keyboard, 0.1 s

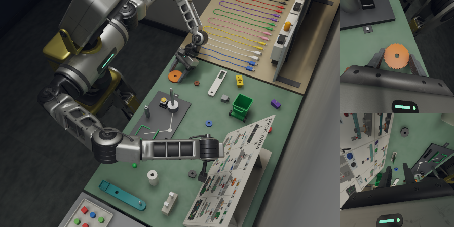R 48 1057 489, -1 93 38, -100 0 -3, 31. L -59 1214 970, -56 74 -37, -55 0 84, 65. Base. Camera 1231, -6 85 53, 100 7 0

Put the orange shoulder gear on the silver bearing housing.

L> r12 x10
